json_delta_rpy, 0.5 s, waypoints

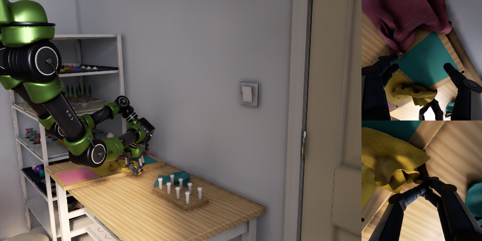R 567 80 805, 20 14 -97, 66 -75 3, 0, tips 0 6 140, 12 8 149, -12 -7 142. L 679 263 860, 0 0 -100, 69 -72 0, 93, tips 0 55 146, 12 -55 147, -12 -55 147. Base. Camera -204 -1303 1383, 59 78 -21, 80 -60 -3

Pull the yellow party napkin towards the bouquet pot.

{"right": {"position": {"x": 0.2, "y": -0.1, "z": -0.2}, "thumb": {"thumb_x": 0.0, "thumb_y": 20.3, "thumb_z": -15.3}, "index": {"index_x": 0.0, "index_y": -33.2, "index_z": -20.4}, "middle": {"middle_x": 0.0, "middle_y": -15.4, "middle_z": -10.6}}, "left": {"position": {"x": -23.6, "y": 78.6, "z": 16.0}, "rotation": {"roll": -0.2, "pitch": 0.0, "yaw": 11.7}, "grip": 0.76, "thumb": {"thumb_x": 0.0, "thumb_y": 2.1, "thumb_z": -0.6}, "index": {"index_x": 0.0, "index_y": -0.3, "index_z": -0.6}, "middle": {"middle_x": 0.0, "middle_y": -0.2, "middle_z": -0.6}}, "base": {"forward": 0.0, "left": -0.1, "turn_left": 0.0}}
